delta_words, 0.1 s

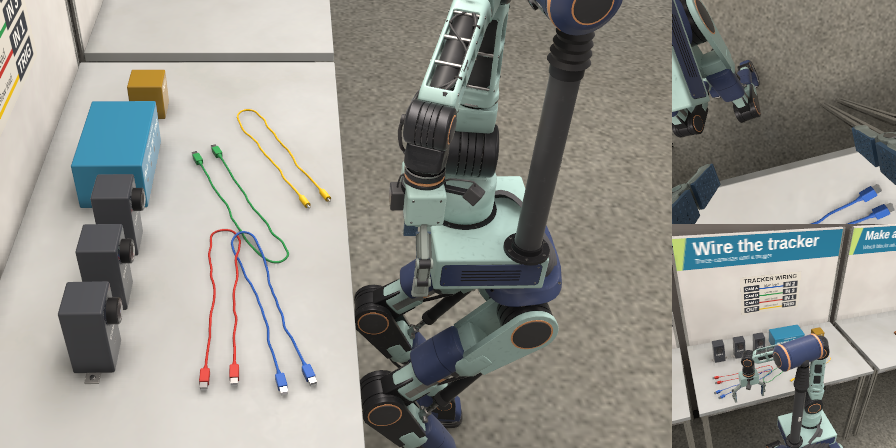R 155 984 1057, 0 100 0, 4 0 -100, 138. Base. Camera 1988, 1 65 76, 100 -2 0

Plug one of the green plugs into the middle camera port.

R down 21
